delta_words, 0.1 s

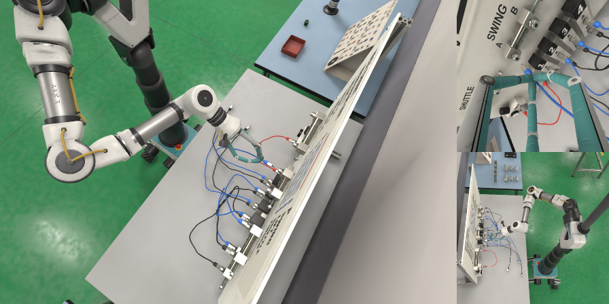R 123 760 302, 67 64 -37, -56 77 31, 0, tips 0 -4 197, 5 3 198, -6 2 198. Base. Camera 1038, 2 92 39, 100 -2 0

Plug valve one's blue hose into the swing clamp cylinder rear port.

R right 0 open 18t500514495i480488490m521489490 B500500500
